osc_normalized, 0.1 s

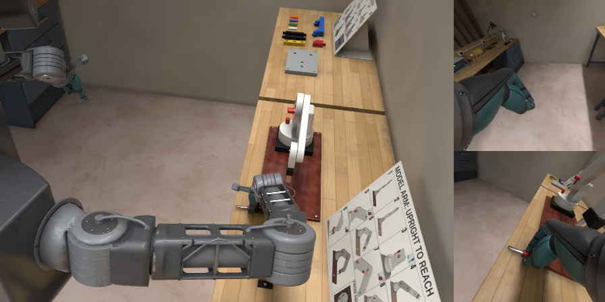R 578 -372 15, -3 17 -98, 99 14 0, 4, tips 16 32 125, 17 58 125, 6 43 71, -10 40 62. L 567 173 285, 27 -23 -94, -67 -74 -1, 0, tips 15 -42 124, 17 -54 125, 7 -44 68, -10 -41 61. Base. Camera -330 -594 978, 74 25 -63, 35 -94 3

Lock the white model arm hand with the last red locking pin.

[0.000, 0.000, 0.062, 0.000, 0.000, 0.000, 1.00, 0.000, 0.000, 0.000, 0.000, 0.000, 0.000, 0.000, 0.001, -0.010, 0.000, 0.000, -0.009, 0.000, 0.000, 0.000, 0.000, 0.000, 0.000, 1.00, 0.000, 0.000, 0.000, 0.000, 0.000, 0.000, 0.000, 0.000, 0.000, 0.000, 0.000, 0.000, 0.000, 0.000, 0.000]
